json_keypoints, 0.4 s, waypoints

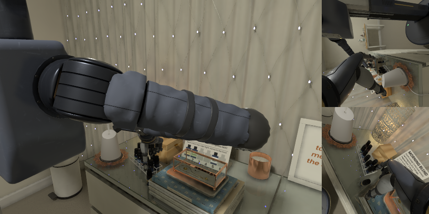R 400 -83 117, 0 0 -100, 90 44 0, 59, tips 15 -4 125, 15 96 126, 6 44 75, -10 40 66, -21 39 60. L 345 312 199, 53 -53 -66, 69 73 -3, 96, tips 15 13 123, 23 -106 124, 6 -106 125, -9 -40 66, -21 -39 59. Base. Camera -145 -527 545, 78 55 -28, 57 -82 -1
{"right": {"points": [399.8, -83.4, 236.5, 364.0, -100.7, 116.6, 435.1, -66.2, 116.5], "thumb": [15.2, -4.3, 125.3], "index": [15.0, 95.8, 125.6], "middle": [5.9, 43.7, 74.8], "ring": [-9.6, 40.1, 66.0], "little": [-21.4, 38.6, 60.0]}, "left": {"points": [281.3, 375.1, 278.0, 384.9, 353.7, 197.0, 305.2, 269.5, 200.2], "thumb": [14.8, 12.5, 122.9], "index": [23.3, -106.3, 124.1], "middle": [6.3, -106.3, 125.3], "ring": [-9.5, -40.2, 65.8], "little": [-21.4, -38.7, 59.1]}, "base": [0.0, 0.0, 0.000]}

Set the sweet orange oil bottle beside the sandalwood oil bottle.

{"right": {"points": [399.8, -83.3, 216.7, 374.7, -95.4, 96.8, 424.5, -71.2, 96.7], "thumb": [15.2, 13.2, 124.7], "index": [15.1, 76.1, 125.6], "middle": [6.2, 43.5, 74.2], "ring": [-9.6, 40.1, 65.9], "little": [-21.7, 38.5, 60.4]}, "left": {"points": [281.1, 374.9, 278.0, 384.7, 353.5, 197.0, 305.0, 269.3, 200.3], "thumb": [14.9, 12.5, 123.0], "index": [23.2, -106.2, 124.1], "middle": [6.2, -105.5, 125.0], "ring": [-9.5, -40.3, 65.3], "little": [-21.2, -38.7, 59.1]}}
